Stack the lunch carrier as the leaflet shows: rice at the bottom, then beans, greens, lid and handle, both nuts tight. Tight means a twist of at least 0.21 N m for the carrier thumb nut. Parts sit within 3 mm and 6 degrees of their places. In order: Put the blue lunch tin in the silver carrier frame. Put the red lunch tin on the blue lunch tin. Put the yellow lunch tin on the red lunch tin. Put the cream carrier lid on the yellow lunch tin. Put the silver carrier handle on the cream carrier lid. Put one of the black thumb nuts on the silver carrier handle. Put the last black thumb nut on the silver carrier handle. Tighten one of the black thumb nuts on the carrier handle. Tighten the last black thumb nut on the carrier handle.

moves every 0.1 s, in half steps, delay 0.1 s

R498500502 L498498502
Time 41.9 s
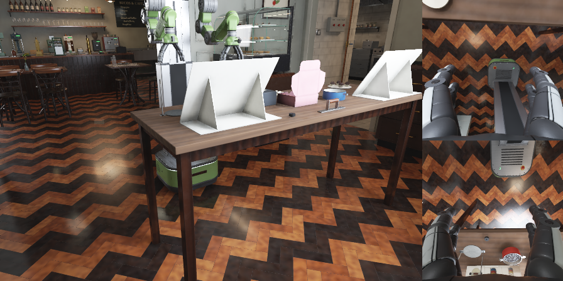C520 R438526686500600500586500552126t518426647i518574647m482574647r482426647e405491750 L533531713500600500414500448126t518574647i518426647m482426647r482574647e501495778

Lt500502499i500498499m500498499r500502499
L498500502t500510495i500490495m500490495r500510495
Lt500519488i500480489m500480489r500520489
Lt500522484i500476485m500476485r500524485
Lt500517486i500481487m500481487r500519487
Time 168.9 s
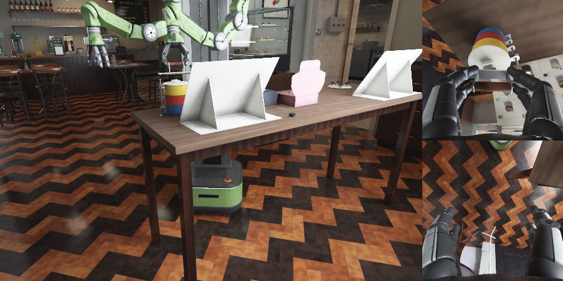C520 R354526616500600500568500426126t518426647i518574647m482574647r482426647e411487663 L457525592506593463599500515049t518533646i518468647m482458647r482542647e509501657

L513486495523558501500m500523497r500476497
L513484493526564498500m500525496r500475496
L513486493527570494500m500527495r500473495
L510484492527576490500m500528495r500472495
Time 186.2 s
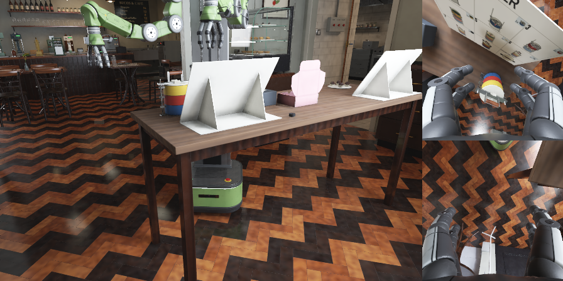C520 R354526616500600500568500426126t518426647i518574647m482574647r482426647e411487663 L507503555499600501455500411071t518545646i518458647m482458647r482542647e529460626

L635492479498464498500t500499500
L636492485498464498500t500497500i500501500m500501500r500499500
L636490493500462498500t500494500i500507500m500508500r500492500
L635490499500462500500t500498500i500502500m500502500r500498500
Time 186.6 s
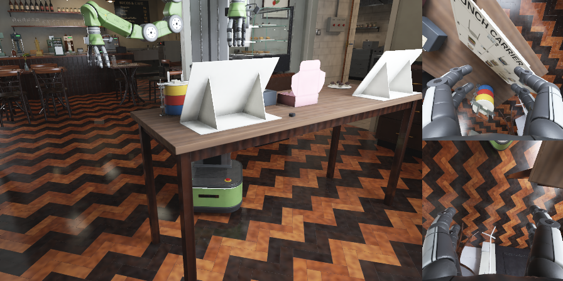C520 R354526616500600500568500426126t518426647i518574647m482574647r482426647e411487663 L534502549499600500479500402072t518544647i518456647m482456647r482544647e541459624

L635490508500462500500t500495500i500506500m500506500r500494500
L636490512500462498500t500489499i500514498m500514498r500486498
L635490518500462498500t500499500i500502500m500502500r500498500
L632492525500462500500t500500501i500499500m500498500r500502500
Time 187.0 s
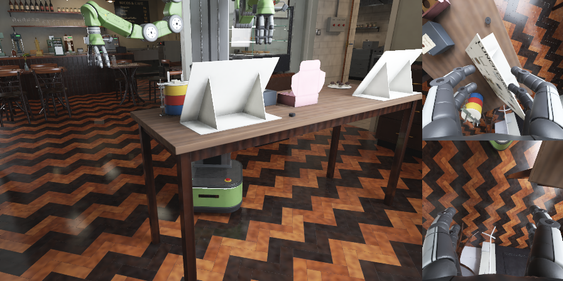C520 R354526616500600500568500426126t518426647i518574647m482574647r482426647e411487663 L561500550499600500506500400052t518535646i518467646m482467646r482533646e553459624

L621498531500462500500t500502501
L607508530500460498500t500498500i500499500m500499500r500501500
L590536528500458498500i500501500m500501500r500499500
L575566523502456498500t500497499i500503500m500503500r500497500
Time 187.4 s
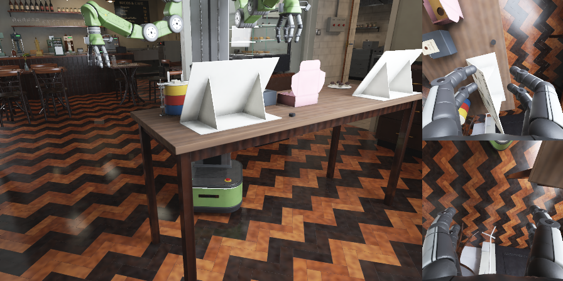C520 R354526616500600500568500426126t518426647i518574647m482574647r482426647e411487663 L585500555499600499534500406057t518537647i518463647m482463646r482537646e563461626

L555600519502458500500t500496499i500505499m500505499r500495499
L537618512500462498500t500489498i500515497m500515497r500485497
L521630510498468498500t500498500i500503500m500503500r500497500
L510632506498474498500t500500501
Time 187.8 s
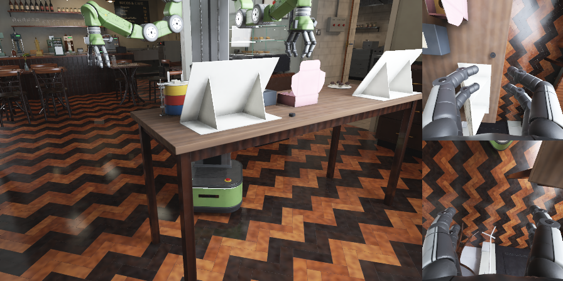C520 R354526616500600500568500426126t518426647i518574647m482574647r482426647e411487663 L596521557500600500559501419040t518529645i518473645m482473645r482528645e567476628

L503634503498474500500t500502502i500496502m500497502r500503502
L500634502498472498500t500500501i500499501m500499501
L498632502498474498500t500499500
L498626500498476498500
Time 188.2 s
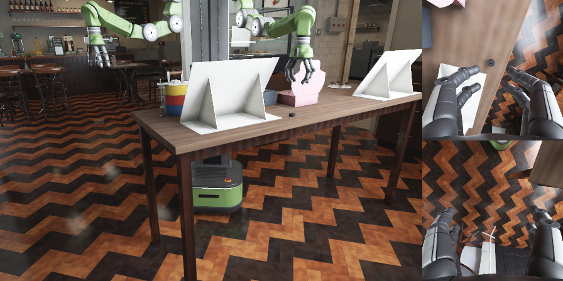C520 R354526616500600500568500426126t518426647i518574647m482574647r482426647e411487663 L597549558500600501574501432045t518531647i518470647m482470647r482530647e567488629

L498608500498482498500
L496582501498490498500
L498544500
L498514502
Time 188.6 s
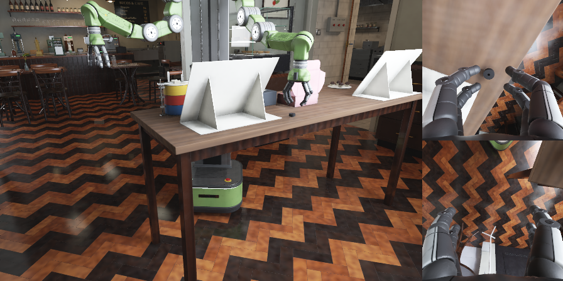C520 R354526616500600500568500426126t518426647i518574647m482574647r482426647e411487663 L597568558500600501580501441044t518530647i518470647m482470647r482530647e567490627

hold
L498498502498500500500
hold
hold
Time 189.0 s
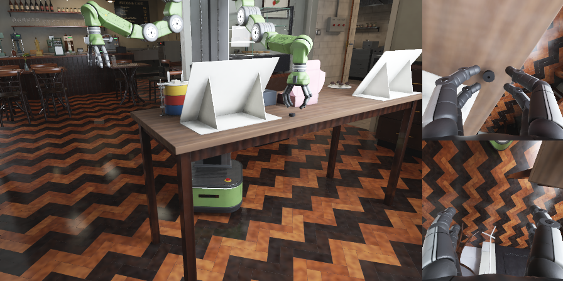C520 R354526616500600500568500426126t518426647i518574647m482574647r482426647e411487663 L596570558500600500581500441044t518530647i518470647m482470647r482530647e567491628

hold
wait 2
L498498502
hold
hold
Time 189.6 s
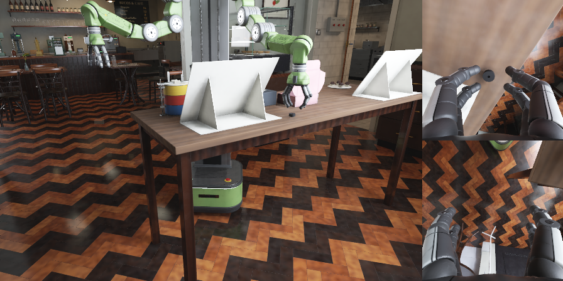C520 R354526616500600500568500426126t518426647i518574647m482574647r482426647e411487663 L596570558500600500581500441044t518530647i518470647m482470647r482530647e567491628

hold
L494516510
L489532515
L489540515
L495534507
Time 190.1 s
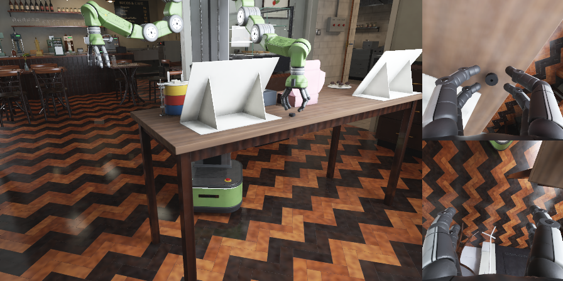C520 R354526616500600500568500426126t518426647i518574647m482574647r482426647e411487663 L595575559500600500581500441044t518530647i518470647m482470647r482530647e566493629

L499524504
L500514502
hold
L500502502
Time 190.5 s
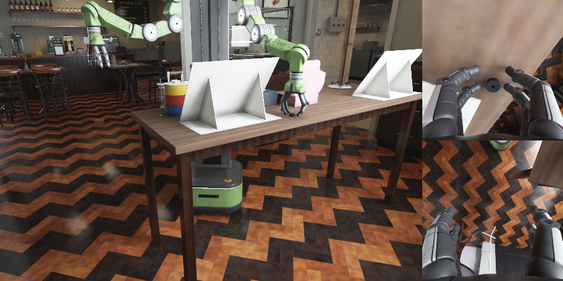C520 R354526616500600500568500426126t518426647i518574647m482574647r482426647e411487663 L594579559500600500581500441044t518530647i518470647m482470647r482530647e566492628

hold
hold
hold
Lt500495500i500505500m500505500r500494500
hold
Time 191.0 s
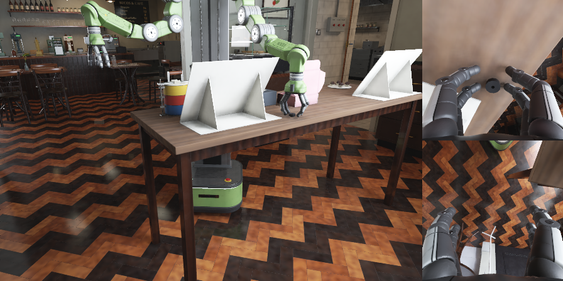C520 R354526616500600500568500426126t518426647i518574647m482574647r482426647e411487663 L594579560500600500581500441044t518530647i518470647m482470647r482530647e566492628

L501500504t500495500i500505500m500505500
Lt500493498i500510497m500510497r500490497
Lt500498500i500502500m500502500r500497500
L500498502t500496500i500504500m500504500r500496500
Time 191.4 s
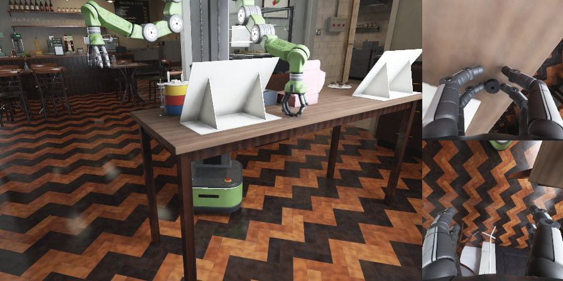C520 R354526616500600500568500426126t518426647i518574647m482574647r482426647e411487663 L595580560500600500581500441026t518521646i518479645m482478646r482521646e566492628

Lt500496499i500507498m500508498r500492498
Lt500485494i500523491m500523491r500477491
Lt500477489i500533483m500535482r500465482
Lt500483492i500523487m500532484r500468483
